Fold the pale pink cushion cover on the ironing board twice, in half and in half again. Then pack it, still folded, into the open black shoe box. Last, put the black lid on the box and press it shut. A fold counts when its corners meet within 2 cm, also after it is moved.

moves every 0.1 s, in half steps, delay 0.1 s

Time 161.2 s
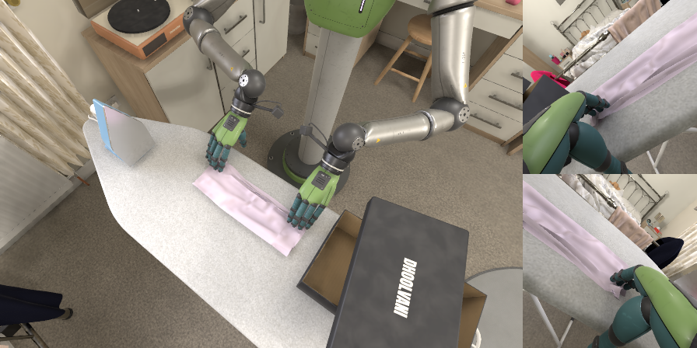C562 R477673363490599487442484421096t515488623i521606624m504608626r487607622l472604602e450632462 L529676323490599486558517580096t515512623i521394624m504392625r487393621l472395602e628647378

R487456480519500485500 L488456486520502487500
R477464467519500485500m500499499 L480462472521500484500
R474470460517500486500e504464457 L474468464519500485500
R474476460515500490500 L473474462517500489500
R477480465513500491500 L476480468513500491500
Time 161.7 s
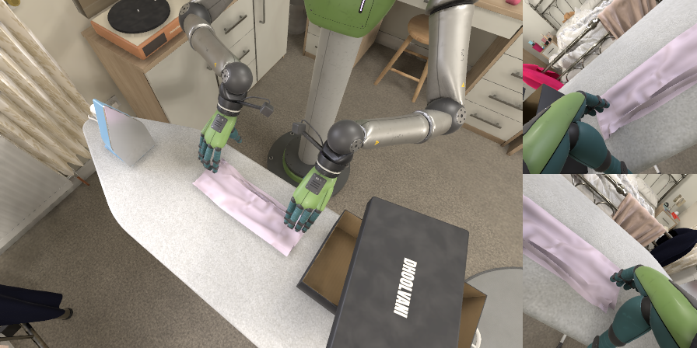C562 R474664359501600501441501419096t515488623i521606624m504606625r487607622l472604602e450625453 L527666319500600500559499580096t515512623i521394624m504393625r487393621l472395602e616638369

R486486478508500493500 L485486481508500493500
hold
L500500500
hold
hold
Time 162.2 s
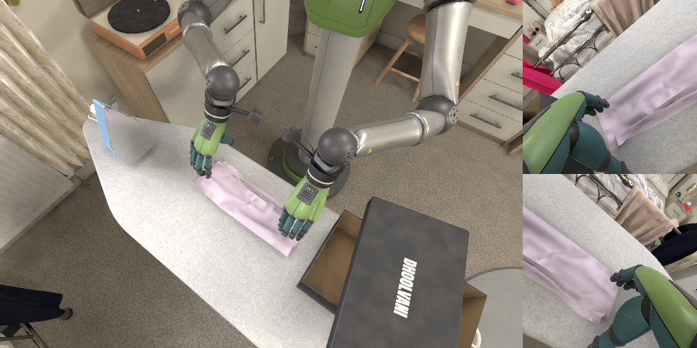C562 R470660353507599509441511420096t515488623i521606624m504606625r487607622l472604602e451621448 L523663314507599509559489580096t515512623i521394624m504393625r487393621l472395602e608633366

L500500500
hold
hold
hold
hold
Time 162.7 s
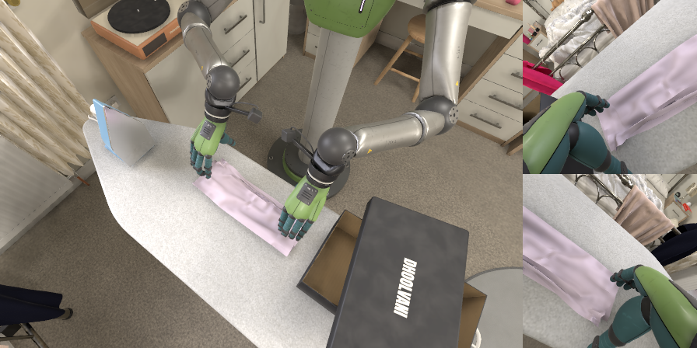C562 R470660353506599509441511420096t515488623i521606624m504606625r487607622l472604602e451621448 L523663314506599509559489580096t515512623i521394624m504393625r487393621l472395602e608634366

hold
hold
hold
hold
hold
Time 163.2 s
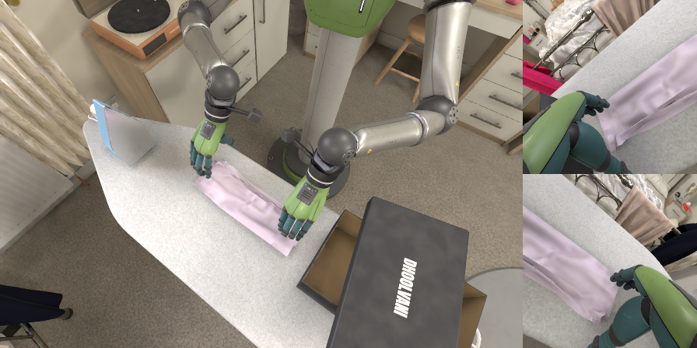C562 R470660353506599509441511420096t515488623i521606624m504606625r487607622l472604602e451621448 L523663314506599509559489580096t515512623i521394624m504393625r487393621l472395602e608634366

hold
hold
hold
hold
hold
